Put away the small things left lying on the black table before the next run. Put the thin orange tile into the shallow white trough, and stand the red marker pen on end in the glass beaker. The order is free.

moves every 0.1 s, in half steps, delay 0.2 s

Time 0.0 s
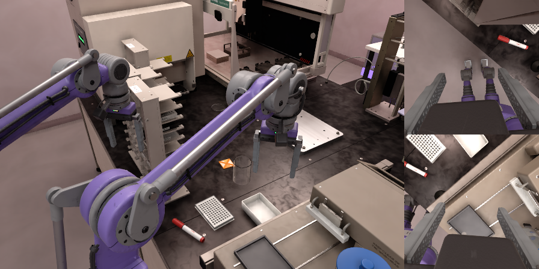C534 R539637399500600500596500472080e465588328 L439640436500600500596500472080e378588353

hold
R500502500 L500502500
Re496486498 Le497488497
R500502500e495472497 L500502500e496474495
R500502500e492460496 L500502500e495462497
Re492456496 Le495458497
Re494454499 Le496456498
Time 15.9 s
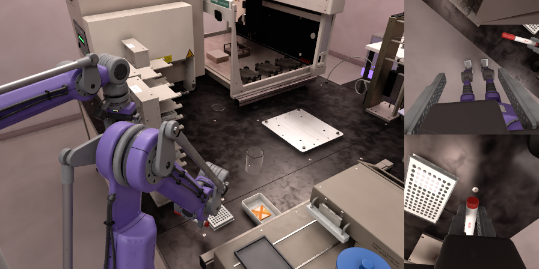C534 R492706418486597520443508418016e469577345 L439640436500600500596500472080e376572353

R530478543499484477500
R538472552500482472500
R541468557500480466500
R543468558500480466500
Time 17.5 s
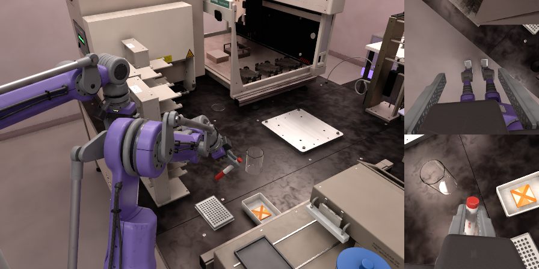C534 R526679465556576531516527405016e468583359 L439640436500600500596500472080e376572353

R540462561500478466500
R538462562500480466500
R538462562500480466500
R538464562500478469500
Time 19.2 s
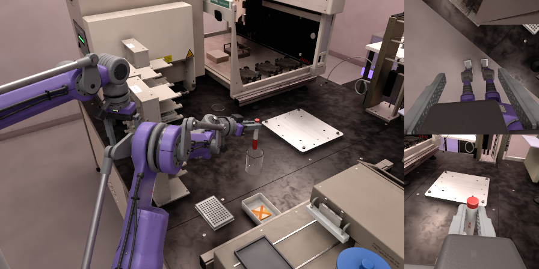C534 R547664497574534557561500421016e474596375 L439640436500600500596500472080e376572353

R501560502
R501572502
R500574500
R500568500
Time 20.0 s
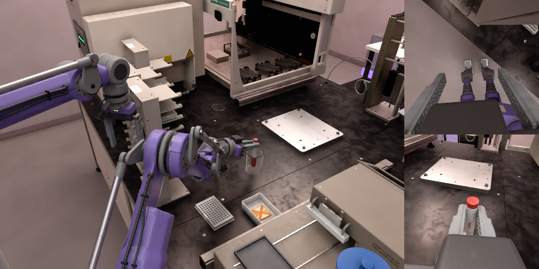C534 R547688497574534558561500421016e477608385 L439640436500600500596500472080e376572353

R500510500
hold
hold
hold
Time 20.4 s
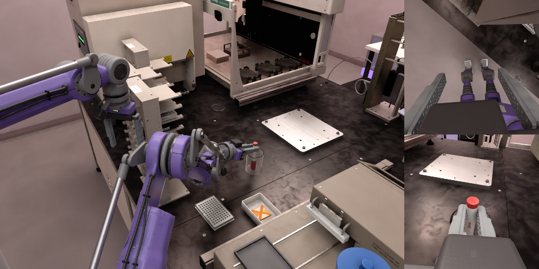C534 R547691497574534558561500421016e477609386 L439640436500600500596500472080e376572353

R502504499500500500534
hold
hold
R501500502
hold
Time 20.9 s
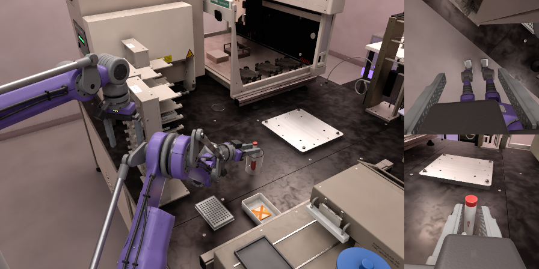C534 R547691497574534558561501421041e477610386 L439640436500600500596500472080e376572353

hold
R492494494
R480484485
R467472475
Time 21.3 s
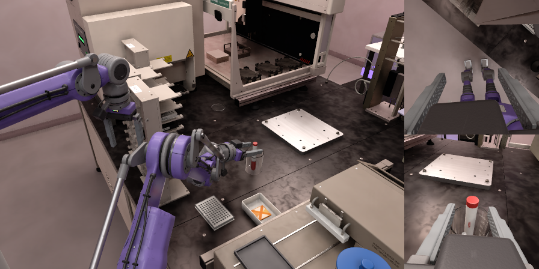C534 R547691497574534558561500421050e477610386 L439640436500600500596500472080e376572353

R456458466
R453450461
R455446464
R460448471500500500530
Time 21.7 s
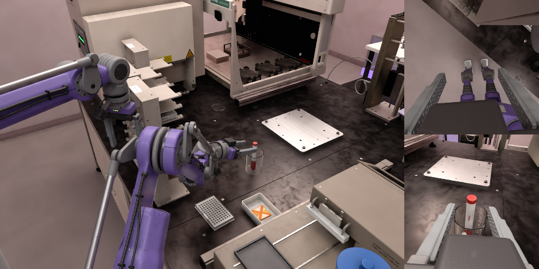C534 R539684491574534558561500421050e474603382 L439640436500600500596500472080e376572353

R468456474
R476466481
R483476486
R491486492
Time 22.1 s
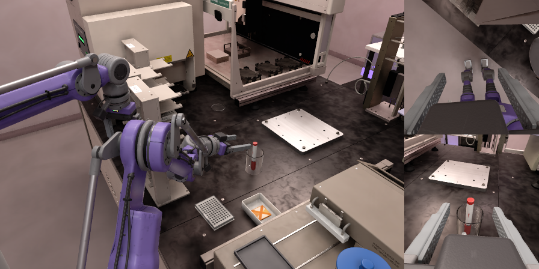C534 R531673485574534558561500421073e469593373 L439640436500600500596500472080e376572353

R496494498
hold
hold
hold
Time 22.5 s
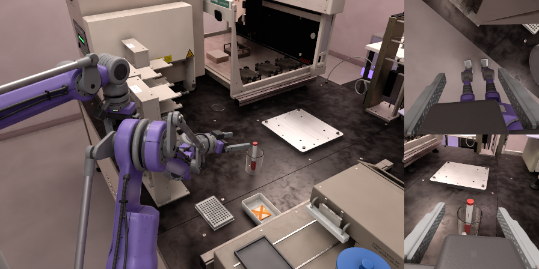C534 R529671484574534558561500421080e467590370 L439640436500600500596500472080e376572353

hold
hold
hold
hold
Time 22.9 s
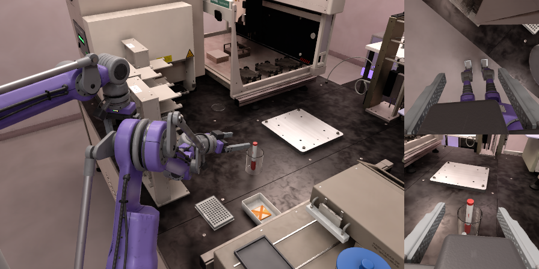C534 R529671484574534558561500421080e467590370 L439640436500600500596500472080e376572353

hold
hold
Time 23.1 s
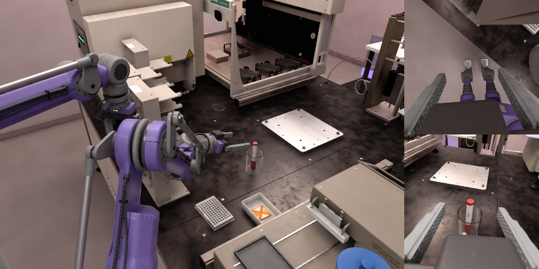C534 R529671484574534558561500421080e467590370 L439640436500600500596500472080e376572353

hold
hold
hold
hold
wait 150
done
